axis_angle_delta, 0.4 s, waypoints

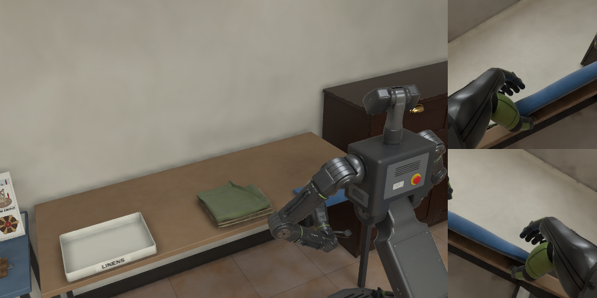R 327 -112 13, 95 25 -18, 17 4 98, 60, tips 15 9 124, 21 84 125, 4 84 125, -13 85 122, -27 87 109. L 333 99 14, 95 -26 -18, -17 5 -98, 60, tips 15 -9 124, 21 -84 125, 4 -84 125, -13 -85 121, -28 -87 109. Base. Camera -1015 1116 1166, 82 -35 -45, -42 -91 -6

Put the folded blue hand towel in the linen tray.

right position: 0.0 0.0 0.2; gripper: 4.9; thumb: 0.0 0.6 0.0; index: 0.0 -0.6 0.0; middle: 0.0 -0.5 0.0; ring: 0.0 -0.6 0.0; little: 0.0 -0.6 0.0
left position: 0.1 0.1 0.1; gripper: 4.9; thumb: 0.0 -0.5 0.0; index: 0.0 0.5 0.0; middle: 0.0 0.6 0.0; ring: 0.0 0.5 0.0; little: 0.0 0.6 0.0
base: 0.0 0.0 0.0
